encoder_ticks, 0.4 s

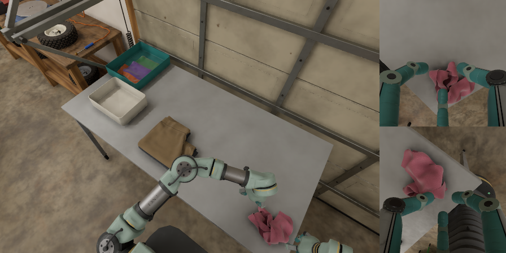R joints 124 65 -115 107 -99 96 6, 456 -343 967, 10 20 -98, -99 -4 -11, 33, tips 0 -24 146, 22 13 146, -21 12 146. L joints 115 -6 -103 69 -101 99 40, 532 -108 1000, 18 0 -98, 98 -2 18, 52, tips 0 34 147, 30 -17 147, -29 -17 147. Torso joints 270. Base. Camera 139 -50 1959, 45 33 -83, 59 -81 0
3461,2793,734,3266,919,3141,2118,33,0,-24,146,22,13,146,-21,12,146,3357,1980,879,2829,895,3174,2509,52,0,34,147,30,-17,147,-29,-17,147,270,0,0,2048

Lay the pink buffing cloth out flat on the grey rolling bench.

3385,2823,742,3133,1077,3134,1889,37,0,-26,147,23,13,147,-23,13,147,3356,1981,879,2831,894,3172,2510,52,0,34,147,30,-17,147,-29,-17,147,271,0,0,2048
